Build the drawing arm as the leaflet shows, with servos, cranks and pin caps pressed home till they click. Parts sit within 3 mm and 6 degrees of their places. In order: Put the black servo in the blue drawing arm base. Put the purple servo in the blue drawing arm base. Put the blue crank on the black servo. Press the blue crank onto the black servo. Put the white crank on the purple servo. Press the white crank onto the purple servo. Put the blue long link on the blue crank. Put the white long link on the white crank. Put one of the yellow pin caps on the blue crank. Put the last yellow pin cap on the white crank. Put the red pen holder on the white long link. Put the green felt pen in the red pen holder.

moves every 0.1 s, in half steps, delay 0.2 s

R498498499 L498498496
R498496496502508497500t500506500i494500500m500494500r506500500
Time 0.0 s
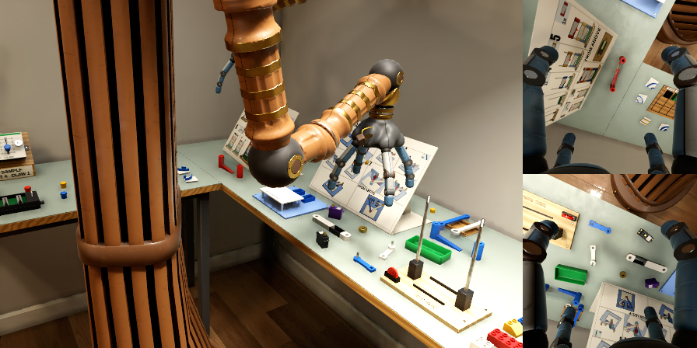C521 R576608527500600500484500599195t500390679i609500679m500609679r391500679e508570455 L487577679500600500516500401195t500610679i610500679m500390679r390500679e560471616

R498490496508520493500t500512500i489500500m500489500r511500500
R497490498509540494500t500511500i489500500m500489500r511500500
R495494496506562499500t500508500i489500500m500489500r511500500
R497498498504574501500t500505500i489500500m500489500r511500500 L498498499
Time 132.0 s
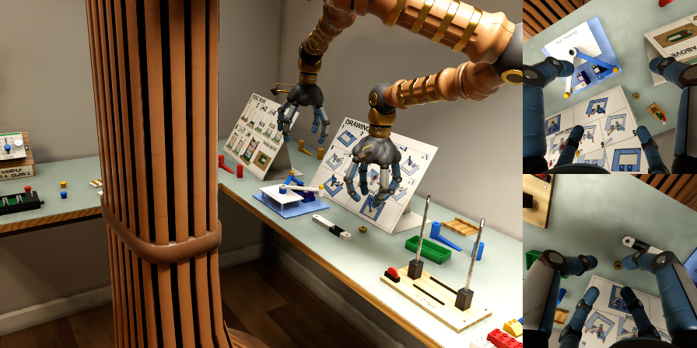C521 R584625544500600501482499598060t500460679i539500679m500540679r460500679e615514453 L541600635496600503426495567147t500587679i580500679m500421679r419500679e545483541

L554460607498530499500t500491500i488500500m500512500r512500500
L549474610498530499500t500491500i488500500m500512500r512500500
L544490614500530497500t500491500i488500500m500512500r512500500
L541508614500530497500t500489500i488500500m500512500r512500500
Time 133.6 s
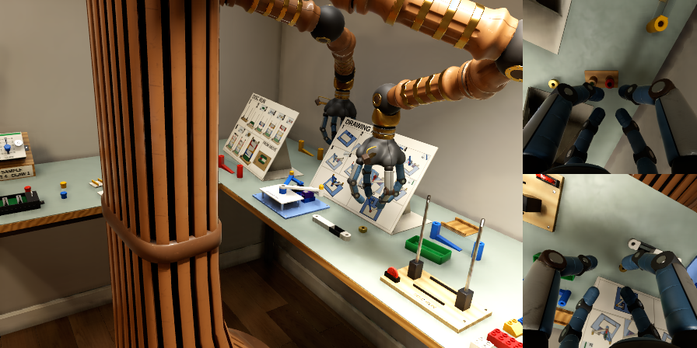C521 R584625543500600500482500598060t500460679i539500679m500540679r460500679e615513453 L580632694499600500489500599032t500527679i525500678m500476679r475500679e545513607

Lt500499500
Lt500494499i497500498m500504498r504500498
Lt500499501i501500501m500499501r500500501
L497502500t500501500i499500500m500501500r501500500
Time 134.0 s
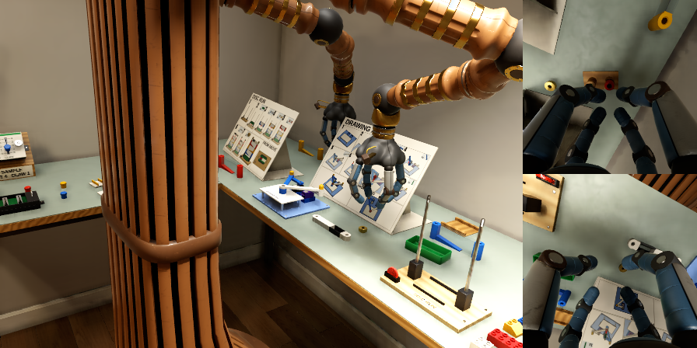C521 R584625543500600500482500598060t500460679i539500679m500540679r460500679e615513453 L580632694500600501489499599029t500526678i523500678m500477678r476500678e545514607

L497516500498498499500t500500501i502500502m500497502r498500502
L498534499m500498501
L497550500
L496560499m500499500
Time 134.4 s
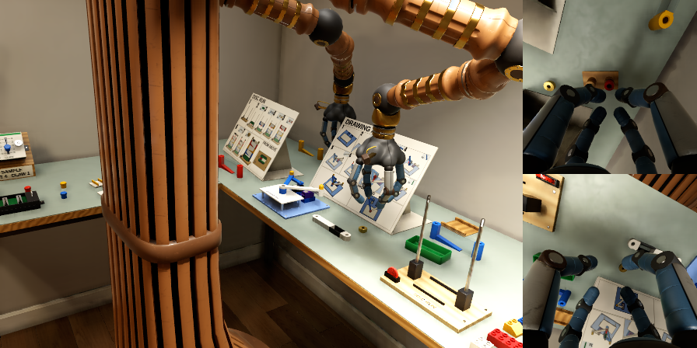C521 R584625543500600500482500598060t500460679i539500679m500540679r460500679e615513453 L580635694500600500488500599028t500525679i523500679m500477679r477500679e544516609

L496554499
L497544498
L497532500
L496522499
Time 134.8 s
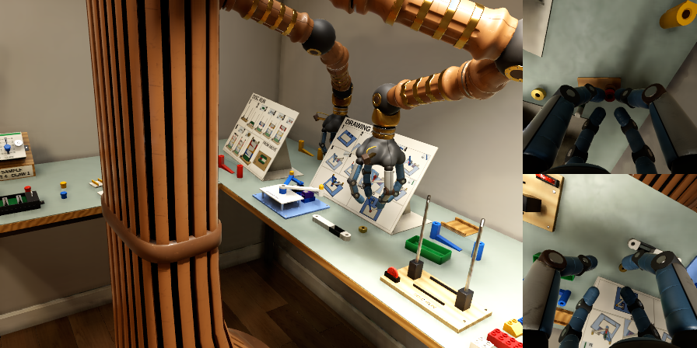C521 R584625543500600500482500598060t500460679i539500679m500540679r460500679e615513453 L581647694499600500488500599028t500524679i524500679m500476679r476500679e540524613

L498510499
hold
hold
Lt500497500i497500500m500502500r503500500
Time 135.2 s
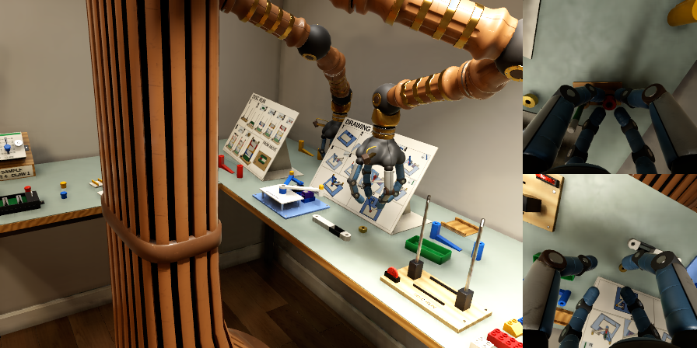C521 R584625543500600500482500598060t500460679i539500679m500540679r460500679e615513453 L581652693500600500488500599028t500524679i524500679m500476679r476500679e539526615

Lt500495500i494500500m500505500r506500500
Lt500495500m500505500r506500500
Lt500495500i494500499m500506500r507500499
Li498500499m500506500r502500499
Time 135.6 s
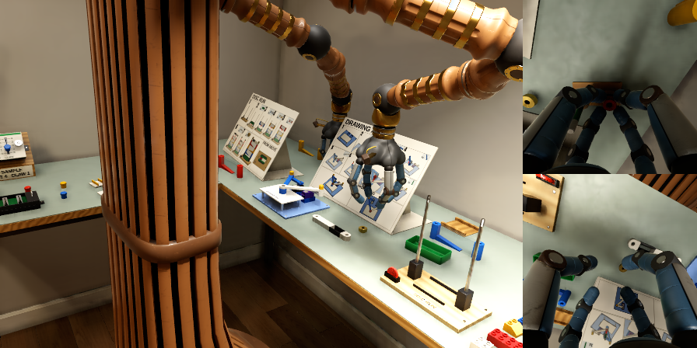C521 R584625543500600500482500598060t500460679i539500679m500540679r460500679e615513453 L581652694500600500488500599020t500520679i520500680m500480679r480500680e539526615

L496498499t500498499i495500498m500503498r505500498
Lt500495496i490500495m500508495r509500495
Lt500494496r510500495
hold
